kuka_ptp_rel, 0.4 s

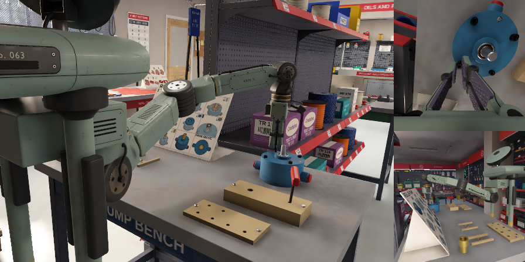R joints -15 113 91 55 -109 -102 -150, 839 -159 111, 0 0 -100, -95 -31 0, 10. Torso joints 594. Base. Camera -161 -561 399, 78 58 -24, 61 -79 3

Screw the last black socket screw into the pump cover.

PTP_REL {A1 -0.25, A2 -0.33, A3 -0.01, A4 0.57, A5 0.17, A6 0.36, A7 -0.25}
GRIP(0.0)
